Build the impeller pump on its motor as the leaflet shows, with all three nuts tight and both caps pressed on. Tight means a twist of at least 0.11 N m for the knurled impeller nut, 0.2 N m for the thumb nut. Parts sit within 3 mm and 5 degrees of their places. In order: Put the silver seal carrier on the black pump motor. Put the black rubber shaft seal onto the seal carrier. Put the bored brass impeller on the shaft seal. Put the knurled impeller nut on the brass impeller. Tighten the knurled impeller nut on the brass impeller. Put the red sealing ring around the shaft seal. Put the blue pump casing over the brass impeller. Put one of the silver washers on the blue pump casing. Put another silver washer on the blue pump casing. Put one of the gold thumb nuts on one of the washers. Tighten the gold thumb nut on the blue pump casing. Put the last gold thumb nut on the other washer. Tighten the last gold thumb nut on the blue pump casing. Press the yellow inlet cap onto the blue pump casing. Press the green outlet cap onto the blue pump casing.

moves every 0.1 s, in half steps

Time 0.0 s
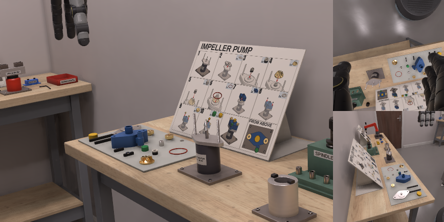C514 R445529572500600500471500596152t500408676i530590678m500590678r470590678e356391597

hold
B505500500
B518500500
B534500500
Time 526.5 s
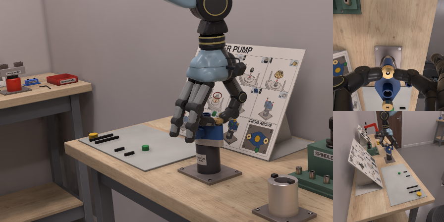C514 R522587562500600500413500450017t500477657i530595676m500518659r470597676e418468549

hold
R502500496500508500500
R502500496500514500500
R502500496500514500500
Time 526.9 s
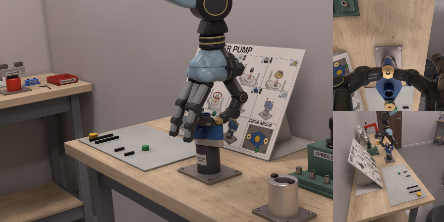C514 R522587562500600500411500455017t500477657i530595676m500518659r470597676e419468549

R502500496500512500500
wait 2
R501500494t500511494m500483491
Rt500504498m500494497
Rt500499500m500499500
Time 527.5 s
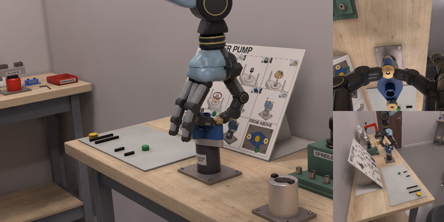C514 R522587562500600500409500459018t500477657i530595676m500518659r470597676e419467550

Rm500499500
Rt500499500m500500499
hold
Rt500498500m500502500
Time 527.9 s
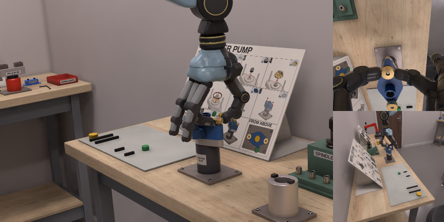C514 R522587561500600500408500460022t500475658i530595676m500520659r470597676e419467549

Rt500493501i500510495m500508500r500509495
Rt500492501i500517491m500509501r500516490
Rt500495500i500517490m500506501r500520487
Rt500500499i500516489m500502500r500516489
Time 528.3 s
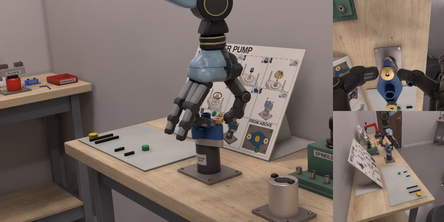C514 R522587561500600500408500460036t500469658i530610668m500528660r470611667e419467549

Ri500513490r500512491
Ri500510492r500507494
Ri500506495
Rt500500501r500502498
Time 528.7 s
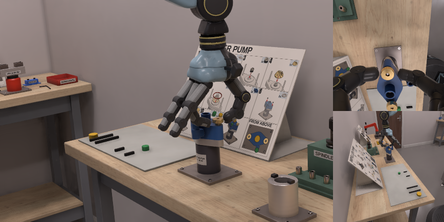C514 R522587561500600500408500460035t500470657i530623658m500528660r470623658e419467549

hold
Rr500501499
R500498500
R500488500
R500476500
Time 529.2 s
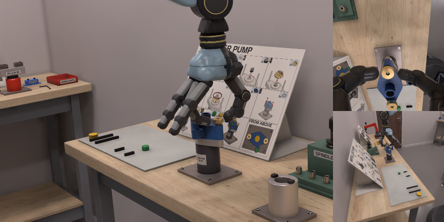C514 R522585561500600500408500460035t500470658i530624657m500528660r470624657e419467549

R500464502
R498462502
R495472511500488500500
R488486519500474500500
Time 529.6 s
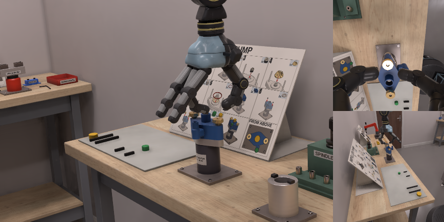C514 R521579563500600500411500454035t500470658i530624657m500528660r470625657e417463549

R484496524500468500500
R484498524500468500500
R484498524500468500500
R484498524500468500500
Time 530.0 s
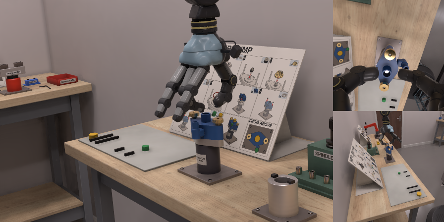C514 R518579567500600500424500435035t500470658i530624657m500528660r470625657e415461548

R484500522500468500500
R484500522502468500500
R484500526502466502500
R486498525500468502500
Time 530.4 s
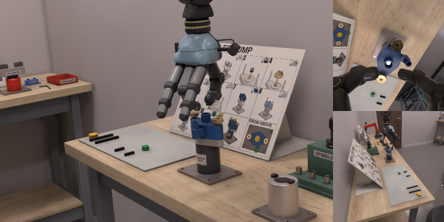C514 R515579572500600500443500418035t500470658i530624657m500528660r470625657e413461547

R484500526500468500500
R484500524500468500500
R484500524500468500500
R486500523500468500500
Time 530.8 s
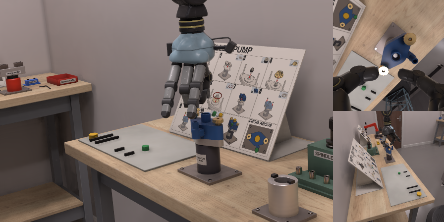C514 R512579577500600500463500407035t500470658i530624657m500528660r470625657e412460546

R486504521500470500500
R488510517500476500500
R493526511502486500500
R498536504
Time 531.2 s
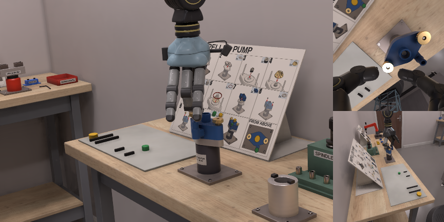C514 R510582580500600500478500403035t500470658i530624657m500528660r470625657e411462545

R500534498
R502522500
hold
R500504500
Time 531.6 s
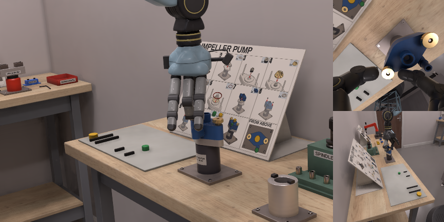C514 R510586580500600501477501403035t500470658i530624657m500528660r470625657e413465545

hold
hold
Rt500502500m500499500
Rt500505500m500495500
hold
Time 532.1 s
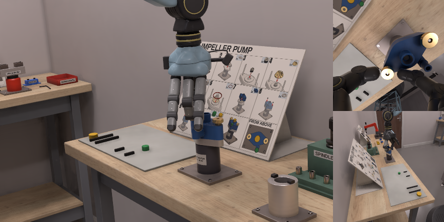C514 R510587580500600501477501403030t500472658i530624657m500525660r470625657e413465545

Rt500504500m500495500
Rt500503500m500495500
Rt500498500
Rm500496501
Rm500495500
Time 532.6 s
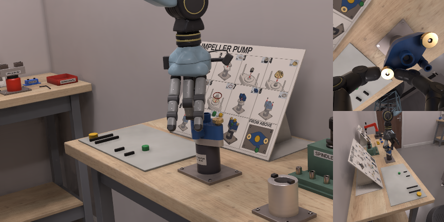C514 R510587580500600501477501403023t500473658i530624657m500519660r470625657e413465545

Rt500503498m500496498r500499501
Rt500510496i500494505m500488493r500494505
Rt500515493i500493506m500481488r500493506
Rt500515493i500492506m500479487r500492506
Rt500515493i500492506m500478487r500492506
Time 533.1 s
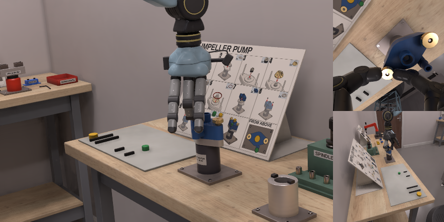C514 R510587580500600501477501403018t500476657i530618663m500517659r470618662e413465545

Ri500492506m500477487r500492506
Ri500492505r500492505
Ri500492505r500492505
Ri500492505r500492505
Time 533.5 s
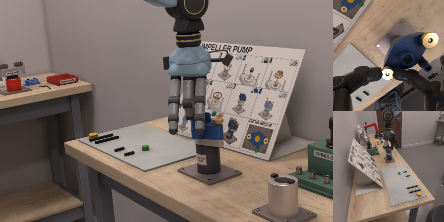C514 R510587580500600501477501403017t500477657i530608670m500517659r470608669e413465545

R500498500500502500500i500492505r500492505
R500498502500508500500i500492504r500492504
R500498502500512500500r500493504
R498498502500514500500i500496502m500477487r500494503
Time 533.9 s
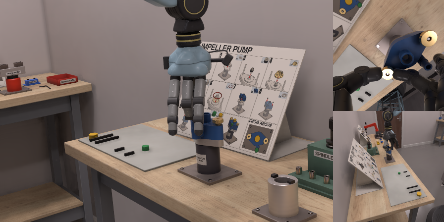C514 R510587580500600501473501404017t500477657i530598675m500518659r470598675e413465545

R498500500500512500500i500496502
hold
hold
R500498500500502500500t500511495m500482491
Rt500504498i500501500m500493497
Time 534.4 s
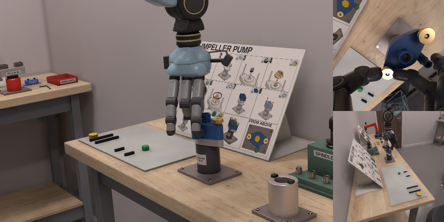C514 R510587580500600501468501405018t500477657i530595677m500518659r470595676e413464545

Rt500499500m500499500
Rm500500499
Rt500499500
Rm500500499
Rt500497500m500502500
Rt500493500i500509495m500508500r500510495
Rt500490500i500519489m500512500r500517491
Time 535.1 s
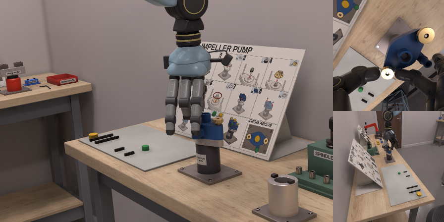C514 R510587580500600501467501406030t500471657i530600674m500524659r470600674e413464545

Rt500494500i500520487m500508500r500519489
Rt500499500i500517488r500515490
Ri500511491r500510492
Ri500507494r500507494
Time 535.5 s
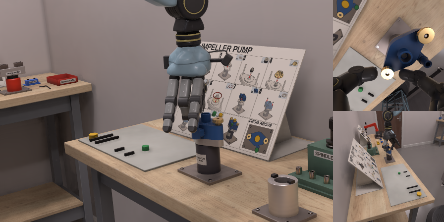C514 R510587580500600501467501406039t500468657i530621660m500530659r470618663e413464545

Ri500504496m500500501r500505496
hold
Rr500505496
Rr500503497
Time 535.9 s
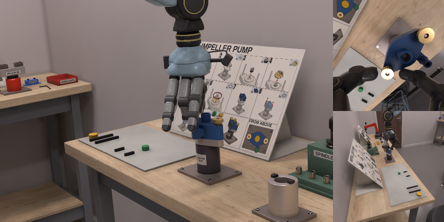C514 R510587580500600501467501406039t500468657i530624657m500530660r470623659e413464545

Rr500502498
Rr500503497
R500498502
R500482502
R498466504
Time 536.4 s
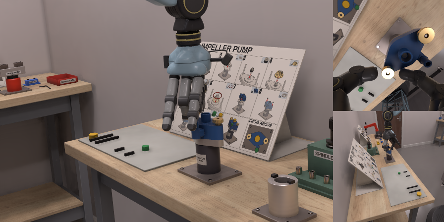C514 R510585580500600501467501406039t500468657i530624657m500530660r470622659e413463545

R487460513500506500500
R472468527500510502500
R462480542500516502500
R455490553500520500500
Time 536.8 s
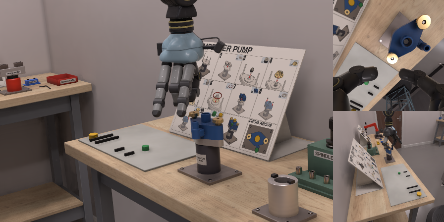C514 R505579585500600501461501408039t500468657i530624657m500530660r470622659e410456547

R453502555500518500500
R453510553500516500500
R453516551500512502500
R453518551500510502500
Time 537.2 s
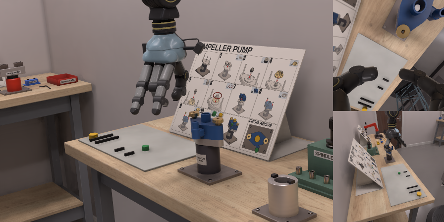C514 R495580597500600500450500414039t500468657i530624657m500530660r470622659e409449550

R453518551500510502500
R455518553500512500500
R453518553500512500500
R453518553502510500500
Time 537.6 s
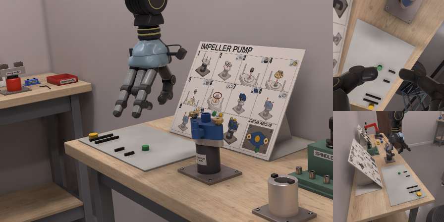C514 R485584607500600500442500418039t500468657i530624657m500530660r470622659e410445554

R453518553502510500500
R453518551500510502500
R455516553500510502500
R455516553500510500500e516492523
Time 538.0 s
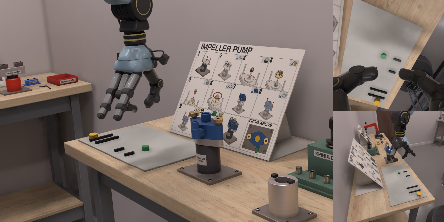C514 R475588619500600500436500423039t500468657i530624657m500530660r470622659e413442559

R453518551500512500500
R453518551500512500500
R453518553500510502500
R453516553502510502500
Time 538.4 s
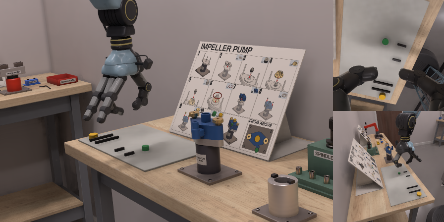C514 R465592629500600500430500428039t500468657i530624657m500530660r470622659e417440565

R455516551500510500500
R455516553500510500500
R455516555500510500500
R455518553500512500500e527504533
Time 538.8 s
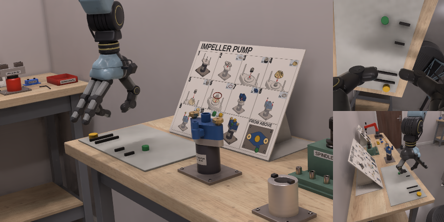C514 R456596640500600500425500434039t500468657i530624657m500530660r470622659e422438573

R453518551500512500500
R451520553500510502500
R451520553500510502500
R453520553500510500500
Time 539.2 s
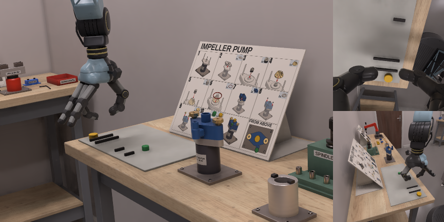C514 R446600651500600500419500441039t500468657i530624657m500530660r470622659e428440582

R455520551500510500500
R455524551500510500500e533528533
R462536544
R469548535
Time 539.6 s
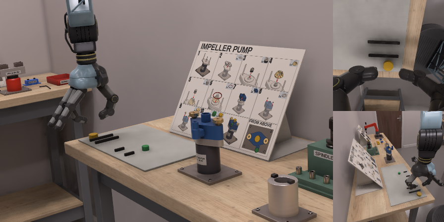C514 R436605661500600500416500446039t500468657i530624657m500530660r470622659e435446590

R484546520
R495534509
R498516500
hold
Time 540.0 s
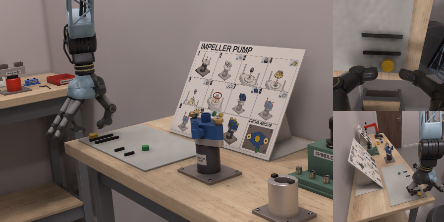C514 R434613664500600500416500446039t500468657i530624657m500530660r470622659e441453592

hold
hold
R502502500
R504506498
R504510496
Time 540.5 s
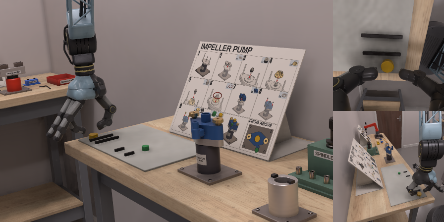C514 R435613664500600500416500446039t500468657i530624657m500530660r470622659e441454592

R504512496
R502512498
R502512500
R500512500
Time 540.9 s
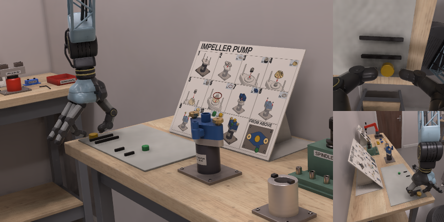C514 R435616663500600500416500446039t500468657i530624657m500530660r470622659e442456592

R500514500
R500512500
hold
R500502500
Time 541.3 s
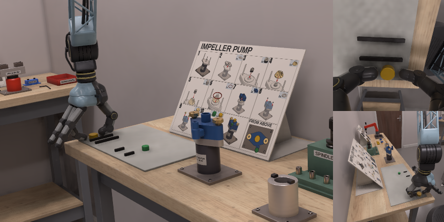C514 R435618663500600500416500446039t500468657i530624657m500530660r470622659e443458592

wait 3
Rm500499500
hold
R498500502
hold
hold
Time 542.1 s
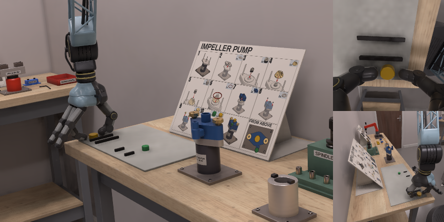C514 R435618664500600500416500446038t500468657i530624657m500529660r470622659e443458592

hold
R500500502t500504501m500496500r500502498
Rt500505501m500495500
R498500502t500505500m500495500
Rt500504500m500495500r500503497
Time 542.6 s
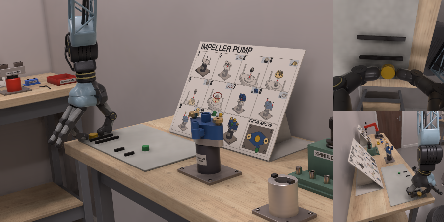C514 R435618664500600500416500446028t500472658i530624657m500524660r470621660e443459593

Rt500503500m500495500
Rt500503500m500495500
Rt500500499m500498499
Rt500502497i500496504m500494496r500501499
Rt500505496i500493506m500490494r500497503
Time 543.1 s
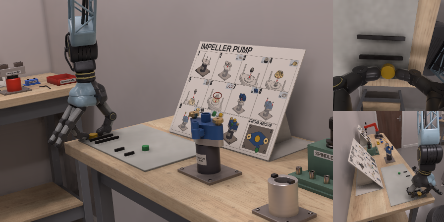C514 R435618664500600500416500446025t500473658i530624658m500521660r470620661e443459593

R500496500i500492506m500490495r500493505
R500490500t500507498i500492506m500489496r500492506e495496492
R500486500i500492506r500492506
R500484500i500492505r500492505
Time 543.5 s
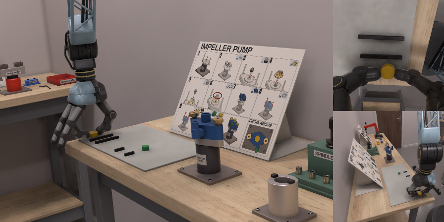C514 R435617664500600500416500446022t500474657i530614666m500520659r470612667e442458592

R500482502i500492505r500494504
R500484500i500492505
R500488500i500492505r500496502
R502492500i500492505r500497502
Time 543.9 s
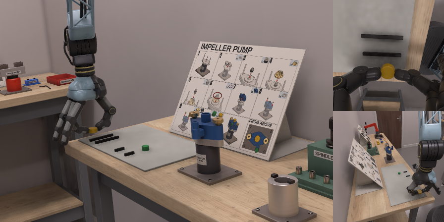C514 R435614664500600500416500446022t500474657i530604672m500520659r470605672e441454592

R500496500i500492504r500497501
Rr500497501
hold
Ri500498501r500496502
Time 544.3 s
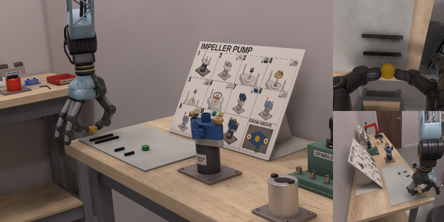C514 R435613664500600500416500446022t500474657i530596676m500520659r470601674e441454592

R502496500r500495502
R506484495
R511468489r500496501
R514452483
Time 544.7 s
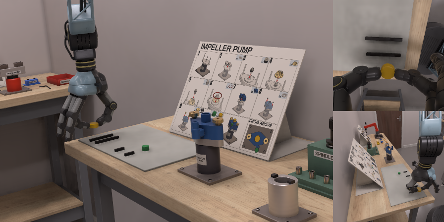C514 R436609662500600500416500446022t500474657i530595676m500520659r470595676e438450591

R518444478
R522446474
R529452467e458458466
R536466460
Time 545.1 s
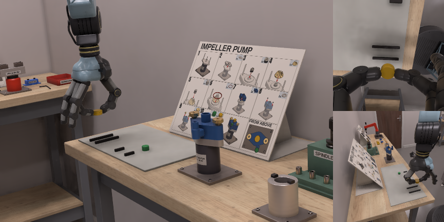C514 R442597656500600500416500446022t500474657i530595676m500520659r470594676e430438587

R542478452
R546484451
R545484451
R546484451
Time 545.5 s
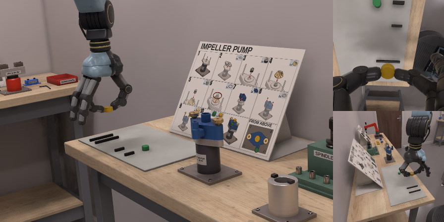C514 R451594646500600500416500446022t500474657i530595676m500520659r470594676e423436579

R546484451
R546484451e474504460
R543482450
R545482449
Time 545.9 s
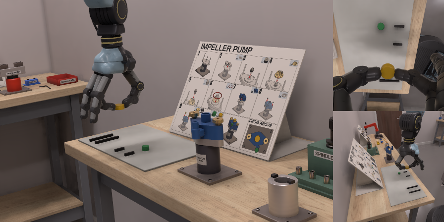C514 R461590636500600500416500446022t500474657i530595676m500520659r470594676e418436571

R545482449
R543486450
R543486448
R545486449
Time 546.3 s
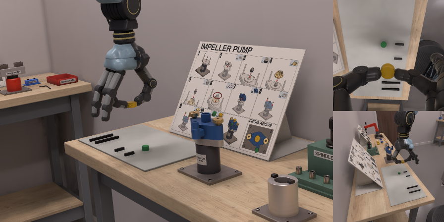C514 R470587625500600500416500446022t500474657i530595676m500520659r470594676e414437565

R545484451
R545482451
R545482449
R545484449
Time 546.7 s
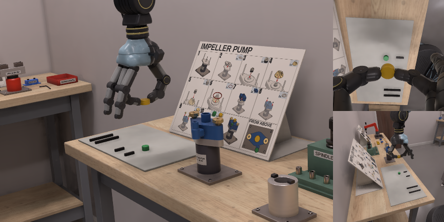C514 R480583615500600500416500446022t500474657i530595676m500520659r470594676e411439560

R547484449
R547484451
R545484451
R546484451
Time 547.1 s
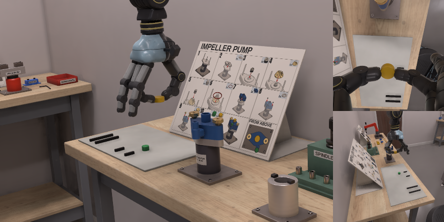C514 R490580604500600500416500446022t500474657i530595676m500520659r470594676e410442556

R545484451e496520478
R543484450
R541486450
R541490450
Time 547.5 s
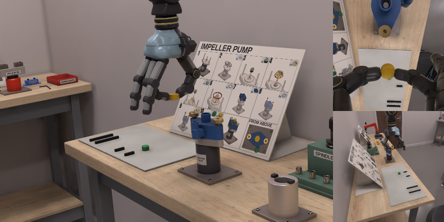C514 R499577594500600500416500446022t500474657i530595676m500520659r470594676e409446552

R541494448
R541498446
R541500446
R541500448
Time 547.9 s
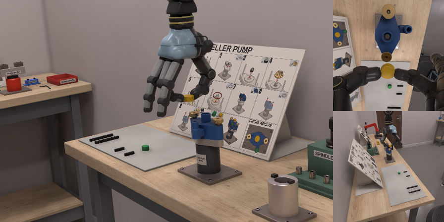C514 R508576582500600500416500446022t500474657i530595676m500520659r470594676e411452550

R541502448
R539504448
R536512454
R523516470
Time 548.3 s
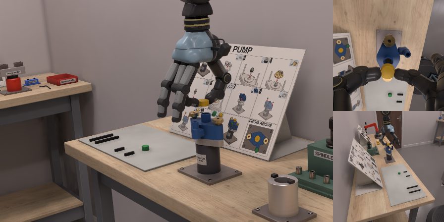C514 R516578572500600500416500446022t500474657i530595676m500520659r470594676e413458549

R509520487
R500512498
hold
hold
